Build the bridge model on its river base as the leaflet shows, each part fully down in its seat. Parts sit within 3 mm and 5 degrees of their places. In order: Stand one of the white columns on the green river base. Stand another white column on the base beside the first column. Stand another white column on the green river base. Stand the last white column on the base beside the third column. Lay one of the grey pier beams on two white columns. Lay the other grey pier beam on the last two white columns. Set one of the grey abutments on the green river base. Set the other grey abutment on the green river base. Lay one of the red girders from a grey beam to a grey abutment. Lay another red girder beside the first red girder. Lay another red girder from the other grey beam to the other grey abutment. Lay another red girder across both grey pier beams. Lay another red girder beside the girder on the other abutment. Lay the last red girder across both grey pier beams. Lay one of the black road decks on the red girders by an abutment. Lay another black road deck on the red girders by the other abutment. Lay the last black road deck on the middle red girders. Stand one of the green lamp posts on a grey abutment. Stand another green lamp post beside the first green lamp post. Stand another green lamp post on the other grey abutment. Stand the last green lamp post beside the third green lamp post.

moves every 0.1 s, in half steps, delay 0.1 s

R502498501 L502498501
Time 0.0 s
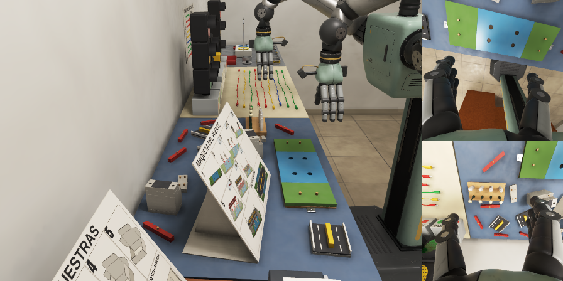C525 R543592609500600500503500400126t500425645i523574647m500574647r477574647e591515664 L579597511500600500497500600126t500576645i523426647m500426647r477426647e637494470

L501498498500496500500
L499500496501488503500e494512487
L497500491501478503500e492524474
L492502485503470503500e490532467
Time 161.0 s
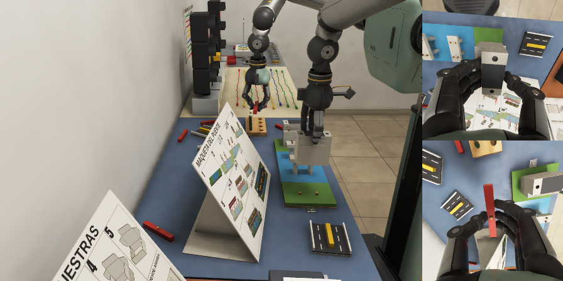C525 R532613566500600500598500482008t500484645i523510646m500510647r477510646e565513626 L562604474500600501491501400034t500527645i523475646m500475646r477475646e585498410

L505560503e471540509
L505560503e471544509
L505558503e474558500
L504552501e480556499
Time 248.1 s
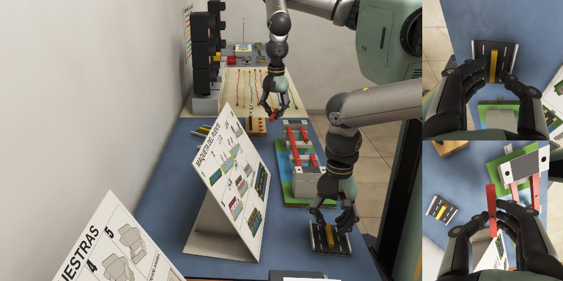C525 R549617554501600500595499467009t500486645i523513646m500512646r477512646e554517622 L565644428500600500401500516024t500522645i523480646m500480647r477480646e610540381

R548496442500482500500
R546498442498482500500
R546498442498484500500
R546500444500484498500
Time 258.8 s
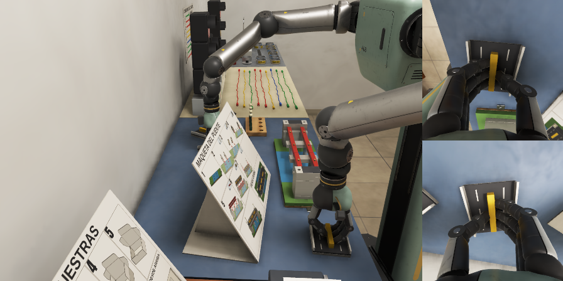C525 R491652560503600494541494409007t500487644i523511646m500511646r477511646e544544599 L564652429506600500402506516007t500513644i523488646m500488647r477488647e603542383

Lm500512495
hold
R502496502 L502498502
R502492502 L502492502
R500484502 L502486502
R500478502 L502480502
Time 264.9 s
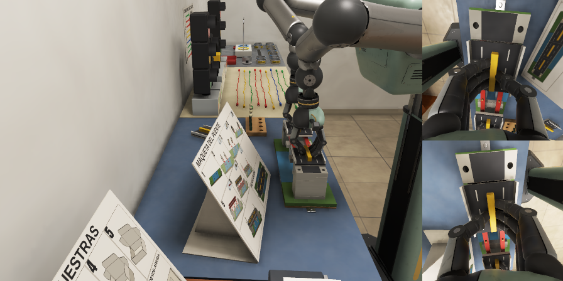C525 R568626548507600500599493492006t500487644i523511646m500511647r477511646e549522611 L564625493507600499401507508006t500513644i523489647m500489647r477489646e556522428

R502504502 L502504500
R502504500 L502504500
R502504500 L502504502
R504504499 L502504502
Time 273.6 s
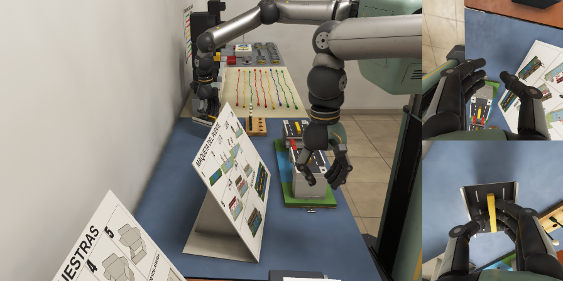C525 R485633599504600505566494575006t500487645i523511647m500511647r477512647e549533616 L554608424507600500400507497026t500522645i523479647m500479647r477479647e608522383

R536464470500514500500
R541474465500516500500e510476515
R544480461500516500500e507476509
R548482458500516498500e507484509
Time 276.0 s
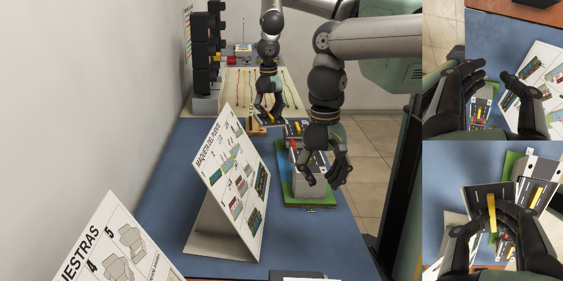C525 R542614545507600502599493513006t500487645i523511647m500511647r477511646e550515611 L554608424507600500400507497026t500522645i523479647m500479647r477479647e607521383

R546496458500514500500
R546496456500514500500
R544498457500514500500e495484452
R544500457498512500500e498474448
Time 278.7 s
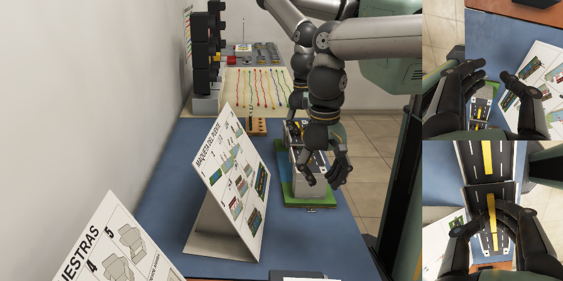C525 R566622521507600499599493492006t500487645i523511647m500511647r477511646e545518586 L554608424506600500400506497026t500522645i523479647m500479647r477479647e607522384

R502500502
R502502502
R502504502
R502504502
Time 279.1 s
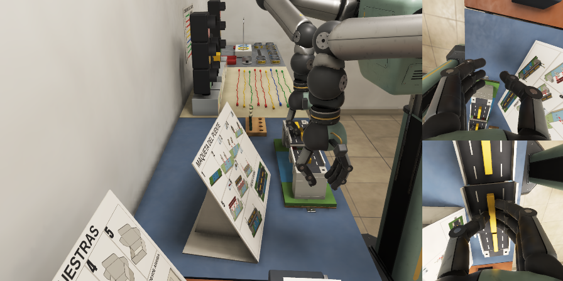C525 R566622521507600500599493492006t500487645i523511647m500511647r477511646e545518585 L554608424506600500400506497026t500522645i523479647m500479647r477479647e607522384

R502506502
R502506502
R502504502
hold
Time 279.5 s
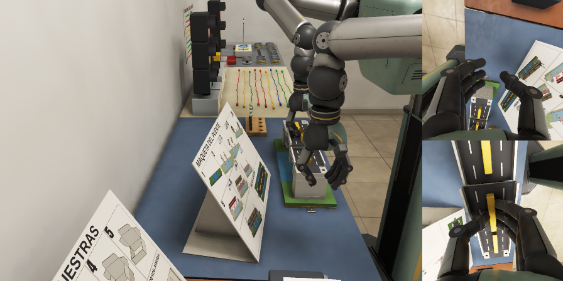C525 R566623521507600500599493491006t500487645i523511646m500511647r477511646e545519585 L554608424506600500400506497026t500522645i523479647m500479647r477479647e607522384

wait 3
R502500502
R502500500
hold
R502500500
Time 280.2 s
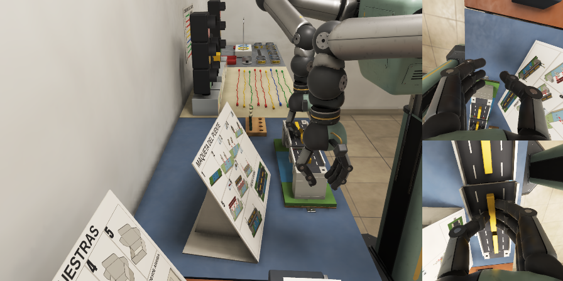C525 R566623521507600500599493491006t500487645i523511646m500511647r477511646e545519584 L554608424506600500400506497026t500522645i523479647m500479647r477479647e607522384

hold
R502502500
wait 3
Ri500490496
hold
hold
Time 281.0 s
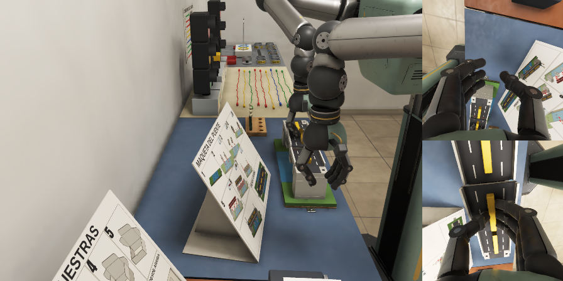C525 R566623521507600501599493491006t500487645i523511646m500511647r477511646e545519584 L554608424506600500400506497026t500522645i523479647m500479647r477479647e607522384

hold
R504498499
R504498499496502501500
hold
R502498502496500501500
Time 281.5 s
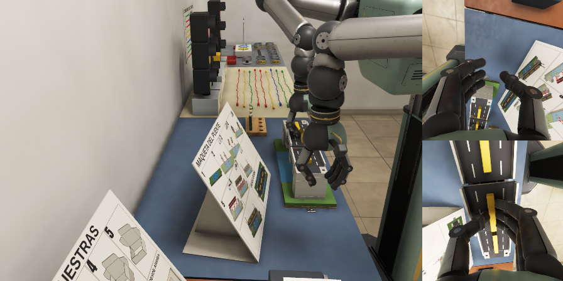C525 R566623520507600499599493491006t500487645i523511646m500511647r477511646e545519584 L554608424507600500400507497026t500522645i523479647m500479647r477479647e607522384

R502498502496500501500
R502498502494500501500
R500500502492500501500
R501500504492500501500
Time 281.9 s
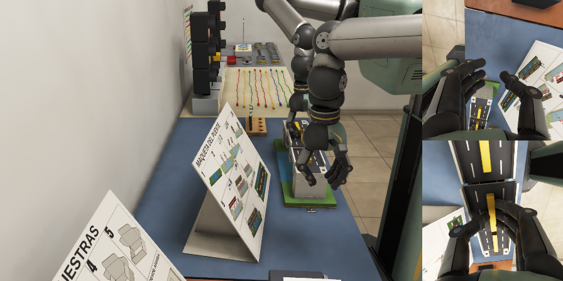C525 R566624520507600496599493491006t500487645i523511646m500511647r477511646e544520587 L554608424506600500400506497026t500522645i523479647m500479647r477479647e607522384

R503500504494500501500
R503502504494500501500
R503502504494500501500
hold
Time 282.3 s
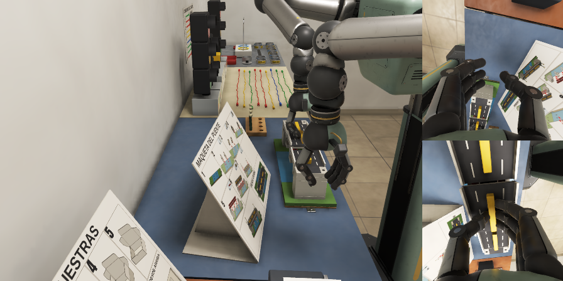C525 R566624521506599491599493491006t500487645i523511646m500511647r477511646e544521591 L554608424506600500400506497026t500522645i523479647m500479647r477479647e607522384

hold
hold
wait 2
R502500502502500500500
R502500502504500499500
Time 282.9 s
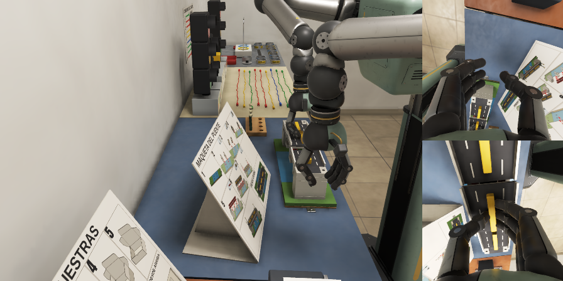C525 R566624521506599491599493492006t500487645i523511646m500511647r477511646e544521592 L554608424506600500400506497026t500522645i523479647m500479647r477479647e607522383

R502502502506500499500
R500502502506500499500
R500502502
R503502504
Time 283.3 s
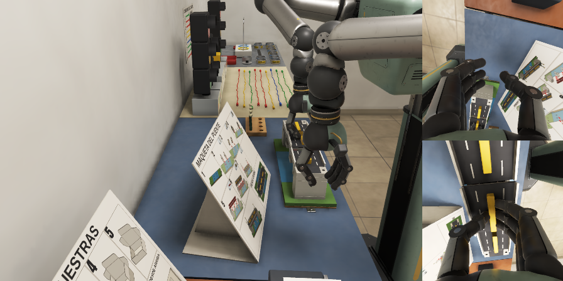C525 R566625521507600495599493491006t500487645i523511646m500511647r477511646e544521589 L554608424506600500400506497026t500522645i523479647m500479647r477479647e607522383

hold
R502500502
R502502502
R502504502
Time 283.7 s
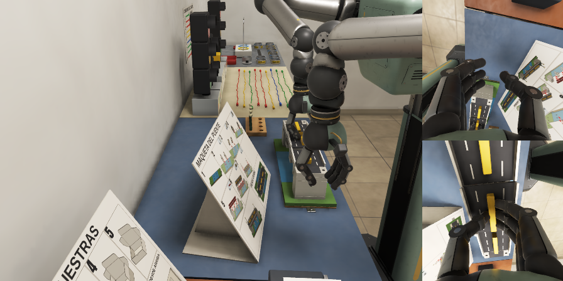C525 R566626521507600495599493491006t500487645i523511646m500511647r477511646e544522589 L554608424506600500400506497026t500522645i523479647m500479647r477479647e607522384

R500504502
R500504502
R502504502
R502504502
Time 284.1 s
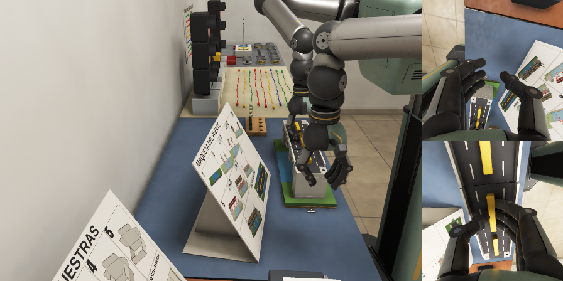C525 R566627521507600495599493491006t500487645i523511646m500511647r477511646e544522588 L554608424506600500400506497026t500522645i523479647m500479647r477479647e607522384

R502504502
R502502502
hold
hold
hold
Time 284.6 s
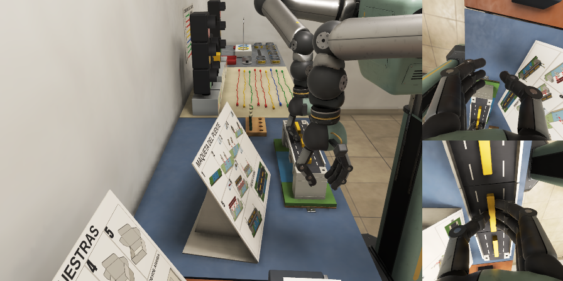C525 R566628521506600495599493491006t500487645i523511646m500511647r477511646e544523588 L554608424506600500400506497026t500522645i523479647m500479647r477479647e607522384

R502502502500500500500
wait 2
R502500502t500510495i500495498m500494497r500495498
R502498502t500501500i500499500m500499500r500499500
Rt500499500i500501500m500501500r500501500
R502496502
R502486502t500499500i500501500m500501500r500501500
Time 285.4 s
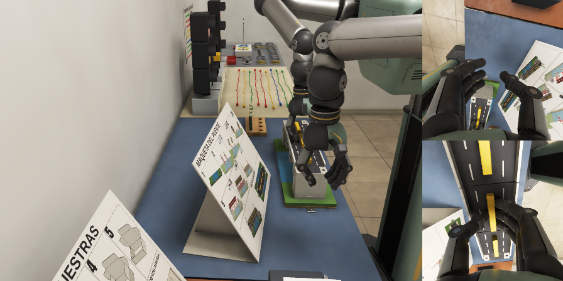C525 R566627521506600495599493491009t500485645i523512647m500512647r477512646e544523588 L554608424507600500400507497026t500522645i523479647m500479647r477479647e607522384

R500476502i500501500m500501500r500501500
R500466502t500496500i500505500m500505500r500505500
R502462502t500494500i500507500m500508500r500507500 L502498502
R501468506m500507499
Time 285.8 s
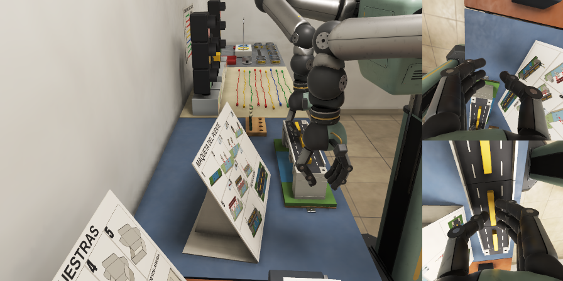C525 R566621521506600495599493491016t500482645i523516647m500516647r477516646e545519589 L554608424506600500400506497026t500522645i523479647m500479647r477479647e607522384

R496480515502500502500
R492482524505500503500
R488476528505498505500e508472515
R489474530503498506500e511470519
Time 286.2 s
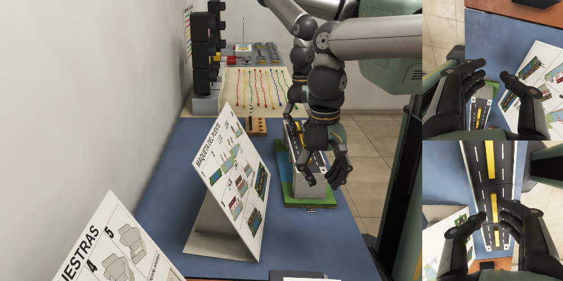C525 R564616525504600497600496492024t500479645i523520647m500520646r477520646e546514593 L554608424507600500400507497026t500522645i523479647m500479647r477479647e607522384

R490474530503500504500
R492478526505500503500
R491480522
R492484515502500502500
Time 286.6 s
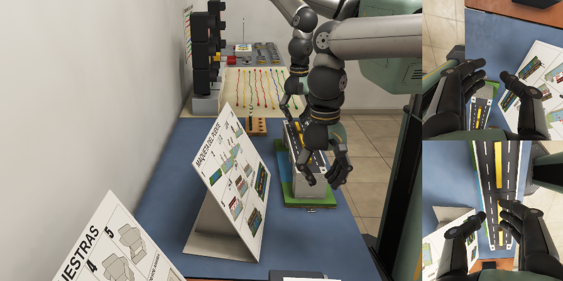C525 R561612530502600500600498492024t500479645i523520647m500520646r477520646e548510596 L554608424506600500400506497026t500522645i523479647m500479647r477479647e607522384

R496490511
R501496506500500502500
R503498504
hold
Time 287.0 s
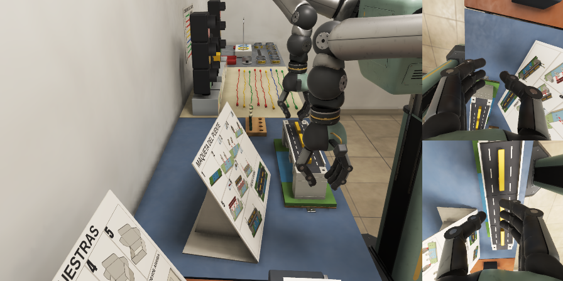C525 R560610532501600500600500492024t500479645i523520647m500520646r477520646e549508598 L554608424507600500400507497026t500522645i523479647m500479647r477479647e607522384

hold
Rt500499500i500501500r500501500
Rt500492503i500512503m500507503r500511503
Rt500477505i500539503m500525505r500539504
Rt500456503i500563494m500540503r500563495
Rt500455499i500568482m500542499r500569482
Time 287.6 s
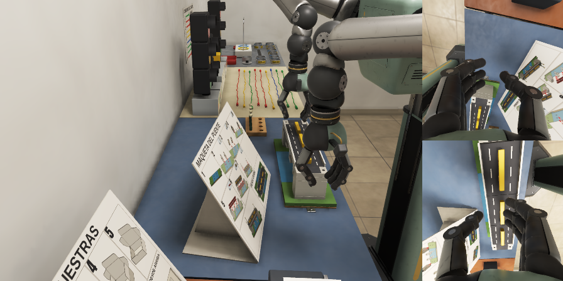C525 R560610532500600500600500492048t500468649i523541651m500534651r477540651e549508598 L554608424506600500400506497026t500522645i523479647m500479647r477479647e607522384

Rt500463495i500550479m500533495r500550479
hold
Rt500489496i500511492m500509497r500510491
hold
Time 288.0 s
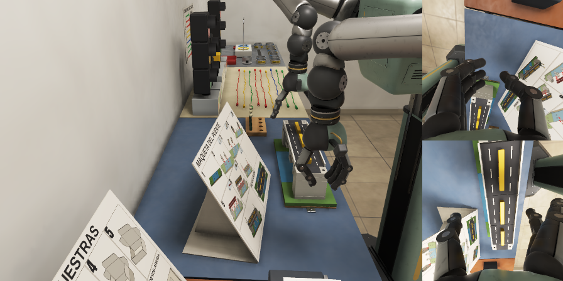C525 R560610532500600500600500492126t500427646i523601630m500572647r477599632e549508598 L554608424506600500400506497026t500522645i523479647m500479647r477479647e607522384

Rr500504496 B499501500
Rr500502498 B492505500
Ri500502498 B480513500
B468522500
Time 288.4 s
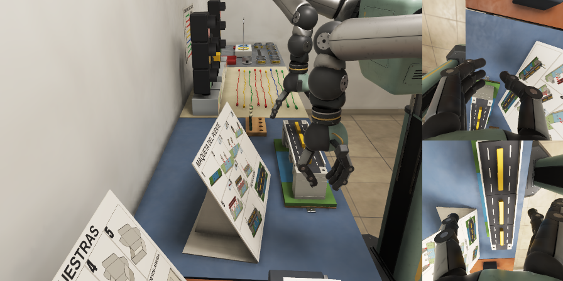C525 R562610531501600500600499492126t500425645i523601631m500574647r477599633e550508597 L555609423507600500400507497026t500522645i523479647m500479647r477479647e609522383

B462526500
Rr500502498 B462526500
Rr500505496 B469521501
B482512500
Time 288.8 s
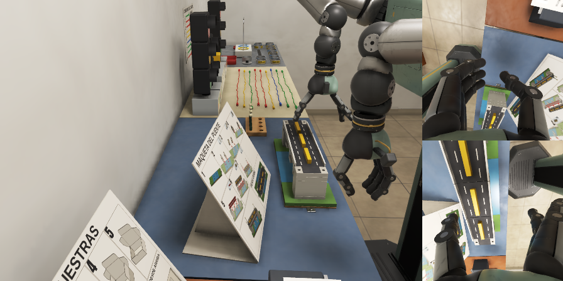C525 R580609519500600500600500492126t500424645i523601631m500574647r477597634e566508587 L574608411506600501400506497026t500522645i523479647m500479647r477479647e625522373

hold
hold
Rr500502498
hold
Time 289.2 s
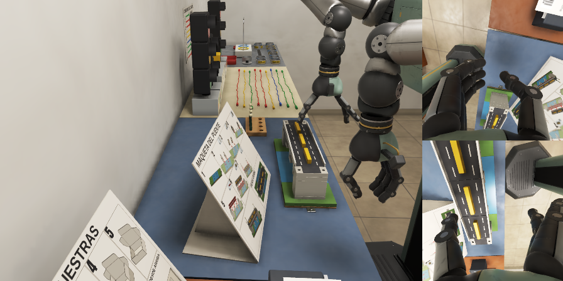C525 R581610519501600500600499492126t500424645i523601631m500574647r477601630e571508585 L574608411507600500400507498026t500522645i523479647m500479647r477479647e628521370

hold
Rr500502498
Rr500503497
hold
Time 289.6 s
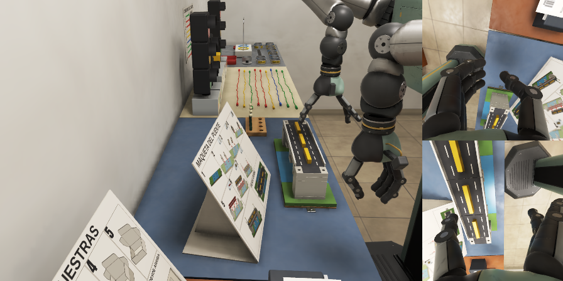C525 R582610518500600500600500492126t500424645i523601631m500574647r477600631e570508584 L576608410506600501400506497026t500522645i523479647m500479647r477479647e629522370

hold
hold
R496498513t500504500i500502498m500497500r500502498
R486500528t500507500m500493500
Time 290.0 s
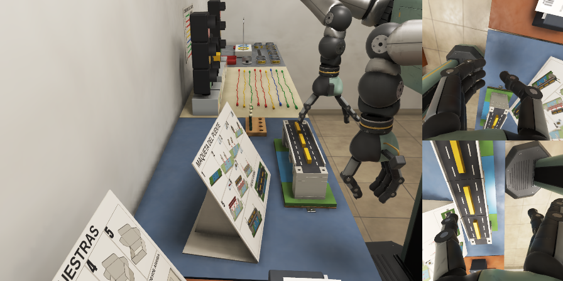C525 R581610519501600500600499492126t500424645i523601631m500574647r477601631e570508584 L575608410507600500400507497026t500522645i523479647m500479647r477479647e629522370

R475502548t500510500m500490500
R467504562t500511500m500489500
R464502566t500510500m500489500
R465502564t500508500m500489500
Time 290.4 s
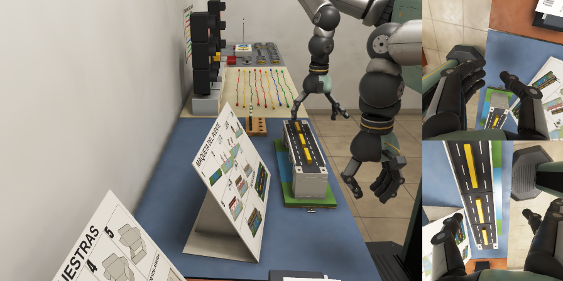C525 R575611529501600500600499492109t500435645i523600631m500562647r477600632e573509595 L575608410506600500400506497026t500522645i523479647m500479647r477479647e629522370

R465502564t500506500m500489500
R465502562t500506500m500489500e526502553
R465502562t500506500m500489500e526500549
R463502564t500507500m500489500
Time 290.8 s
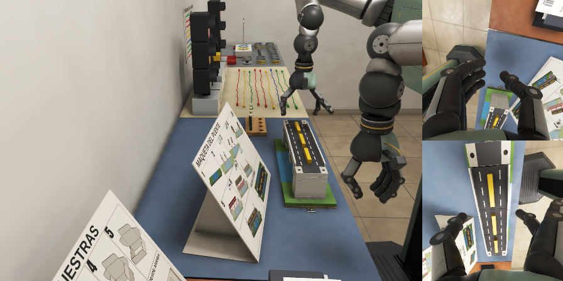C525 R567611543501600500600499492089t500443646i523600631m500549647r477600632e578511608 L575608410506600500400506497026t500522645i523479647m500479647r477479647e629522370

R463504564t500508500m500489500
R465504564t500509500m500488500
R465502562t500509500m500488500
R465502564t500509499m500488500
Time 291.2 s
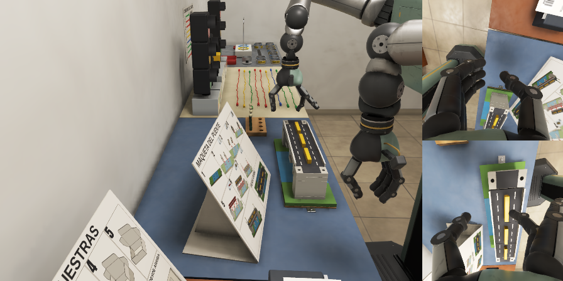C525 R558612557501600500600499492068t500450646i523600631m500536647r477600632e584513619 L575608410507600500400507497026t500522645i523479647m500479647r477479647e629522370

R465502564t500509499m500488499
R465502562t500509500m500494500e520502521
R465504562t500509500m500495500e517500518
R465502564t500510500
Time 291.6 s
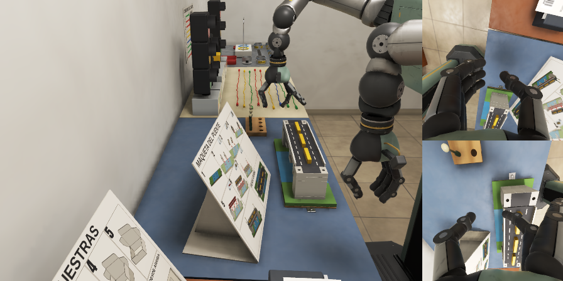C525 R550613571501600500600499492048t500460645i523600631m500525647r477600632e589514626 L575608410506600500400506497026t500522645i523479647m500479647r477479647e629522370

R465502564t500512500
R465506562t500512500
R465514560t500504499i500502498m500492498r500502498
R465520560t500501500m500499500r500503497
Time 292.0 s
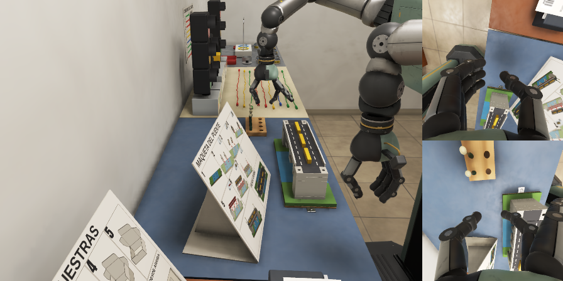C525 R540615586501600500600499492032t500472645i523600631m500522647r477600632e593517631 L575608411506600500400506497026t500522645i523479647m500479647r477479647e629522370

R467524558t500502500
R468526554t500504499m500498499r500503497
R471530549t500510498i500500499m500488496r500500499
R476536542t500502500i500503497m500502500r500503497
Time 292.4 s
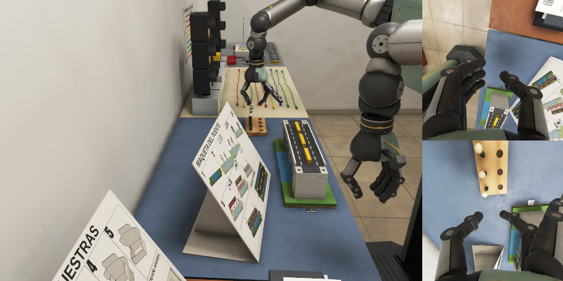C525 R534621597501600500600499492028t500474645i523600632m500520646r477599632e593519631 L575608411506600500400506497026t500522645i523479647m500479647r477479647e629522370

R486550528t500501500r500503498e487534496
R496562513r500505495e485540494
R501560504t500499501i500503498r500504496
R500550500r500503497
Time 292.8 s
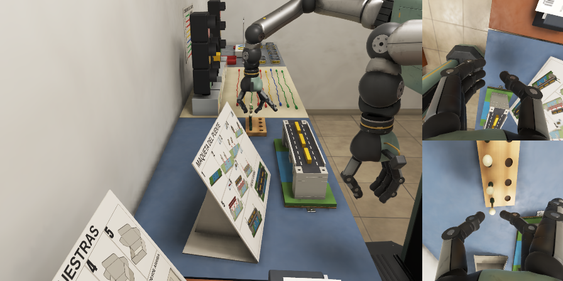C525 R531632602501600500600499492028t500476644i523599633m500522646r477600631e591526631 L575608411506600500400506497026t500522645i523479647m500479647r477479647e629522370

R502536500i500504496
R504524499i500503497
R502510500
Ri500501499
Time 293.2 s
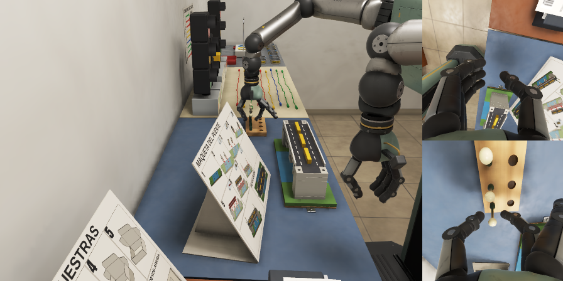C525 R531640602501600500600499492029t500476645i523602630m500522646r477602629e589530630 L575608411506600500400506497026t500522645i523479647m500479647r477479647e629522370

hold
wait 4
R502498498
hold
hold
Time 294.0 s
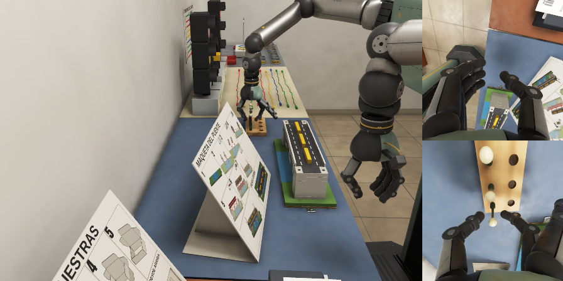C525 R531640602500600500600500492029t500476645i523602629m500522646r477603629e589530630 L575608411506600500400506497026t500522645i523479647m500479647r477479647e629522370

hold
R504504499
R504508497
R504508497
R502508500e495514497
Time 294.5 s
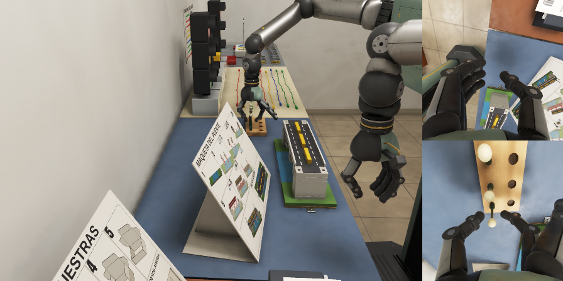C525 R531641601500600500600500492029t500476645i523602629m500522646r477603629e589531630 L575608411506600500400506497026t500522645i523479647m500479647r477479647e629522370

R502508500e498518498
R504506501e497516496
R504502499e498510498
hold
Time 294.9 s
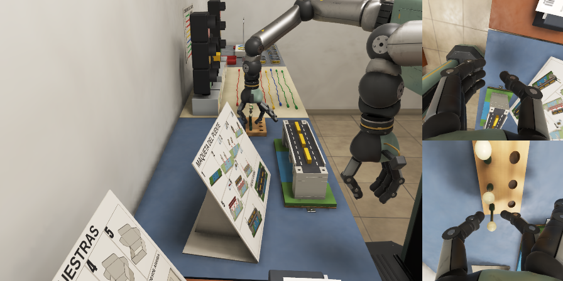C525 R531643601501600500600499492029t500476645i523602629m500522646r477603629e589534630 L575609410507600500400507497026t500522645i523479647m500479647r477479647e629523370

hold
hold
hold
R502498502t500503500m500499501
R503498504t500506500m500496501
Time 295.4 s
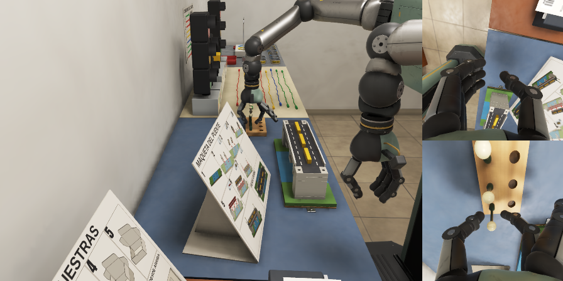C525 R531643601501600500600499492029t500476645i523602629m500522646r477603629e589534630 L575608411507600500400507497026t500522645i523479647m500479647r477479647e629522370

Rm500495500
Rt500506500m500494500
Rt500506500m500494500
Rt500506500m500494500
